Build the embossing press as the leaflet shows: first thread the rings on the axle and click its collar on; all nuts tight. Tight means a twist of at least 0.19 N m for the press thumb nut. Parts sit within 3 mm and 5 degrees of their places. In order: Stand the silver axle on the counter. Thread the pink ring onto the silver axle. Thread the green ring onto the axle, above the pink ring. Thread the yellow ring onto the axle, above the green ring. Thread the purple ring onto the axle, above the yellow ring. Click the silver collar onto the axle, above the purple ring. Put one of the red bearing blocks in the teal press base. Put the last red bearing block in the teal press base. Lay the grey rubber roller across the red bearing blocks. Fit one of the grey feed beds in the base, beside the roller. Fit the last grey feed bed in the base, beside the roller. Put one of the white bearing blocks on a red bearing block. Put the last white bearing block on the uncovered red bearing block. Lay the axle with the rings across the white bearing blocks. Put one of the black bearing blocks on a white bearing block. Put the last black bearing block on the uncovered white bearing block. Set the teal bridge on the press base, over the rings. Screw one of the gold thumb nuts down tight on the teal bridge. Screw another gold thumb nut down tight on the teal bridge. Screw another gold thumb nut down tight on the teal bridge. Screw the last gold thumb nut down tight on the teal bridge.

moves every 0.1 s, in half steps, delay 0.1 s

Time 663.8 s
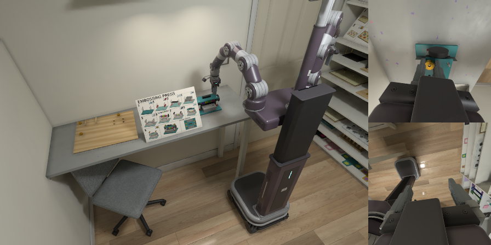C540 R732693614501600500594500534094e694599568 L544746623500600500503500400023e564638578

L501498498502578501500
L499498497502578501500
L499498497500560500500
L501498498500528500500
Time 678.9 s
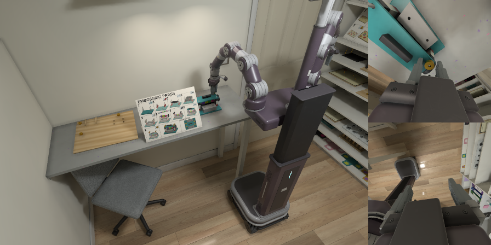C540 R732693614500600500594500534094e694599568 L544746623500600500552500585036e564639579

hold
hold
L499498497500500500497
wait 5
L501498498502500501497
hold
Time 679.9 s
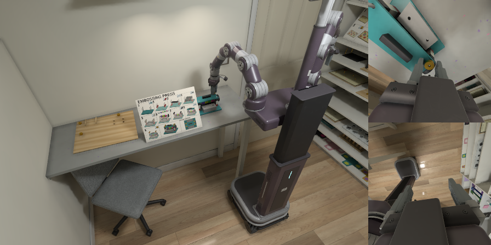C540 R732693614500600500594500534094e694599568 L544746623500600500552500585030e564639578

L501500496500500500497
hold
L499498497500500500497
hold
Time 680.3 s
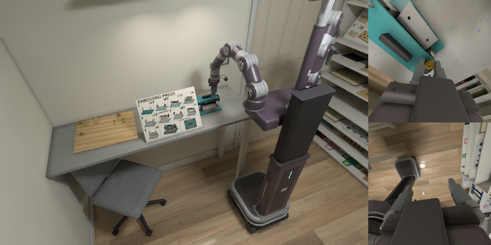C540 R732693614500600500594500534094e694599568 L544746623500600500552500585024e564639578

L499498497500500500497
hold
L501498498500500500497
hold
L501498498500500500497
hold
L501498498500500500497
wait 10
L501498498500518500500
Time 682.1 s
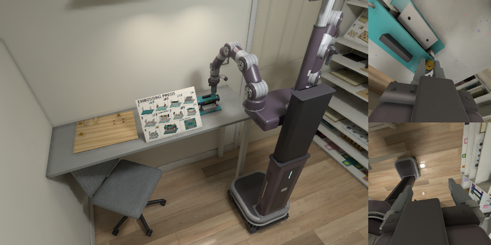C540 R732693613501600500594500534094e694599568 L544746623500600500552500585023e564639578

L501498498500550500500
L501498498500572500500
L501498498500578500500
L501498498500578500500
